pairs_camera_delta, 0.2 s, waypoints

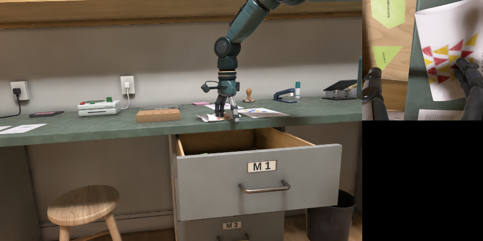R 156 -13 774, 3 97 22, -30 -20 93, 103, tips 0 -66 122, 10 52 123, -10 51 123. Camera 336, -5 -98 -18

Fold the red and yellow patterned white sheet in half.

position x=-2 y=+2 z=-9 rotation rx=-0.8 ry=+6.5 rz=+0.8 grip=-1 thumb thumb_x=+0 thumb_y=+1 thumb_z=+0 index index_x=+0 index_y=+0 index_z=+0 middle middle_x=+0 middle_y=+0 middle_z=+0
